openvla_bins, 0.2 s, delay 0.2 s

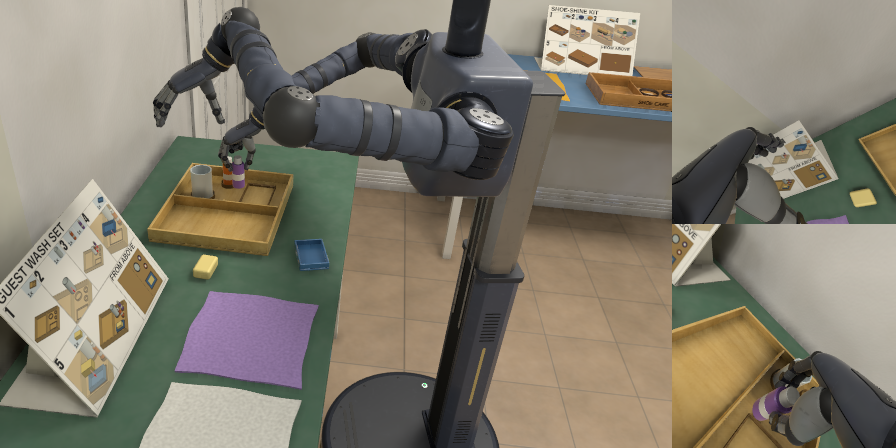R -273 -163 1757, -7 84 54, -99 0 -12, 26, tips 15 26 124, 24 67 125, 7 67 125, -10 43 56, -22 42 51. L -298 -219 1300, -6 84 54, 99 1 11, 96, tips 15 12 123, 21 -106 124, 4 -106 125, -13 -107 122, -28 -104 102. Base. Camera 975, 6 -84 -54

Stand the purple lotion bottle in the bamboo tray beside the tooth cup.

97 116 157 126 157 147 29 128 128 128 128 128 128 128 128 128 128 128 128 128 128 128 128 128 128 128 128 128 255 128 128 128 128 128 128 128 128 128 128 128 128 128 128 128 128 128 128
